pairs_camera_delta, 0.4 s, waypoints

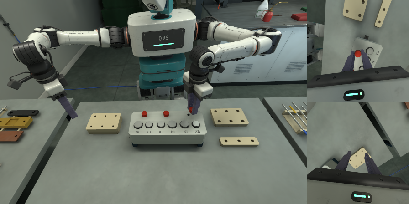R -346 37 614, 7 70 71, -64 -51 57, 55. L 177 32 662, 8 70 71, 38 64 -67, 25. Base. Camera 664, -7 -70 -71

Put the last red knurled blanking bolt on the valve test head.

R: position x=+0 y=+0 z=+0 | L: position x=-11 y=+5 z=+10 rotation rx=-0.5 ry=-3.0 rz=-2.4 grip=-25
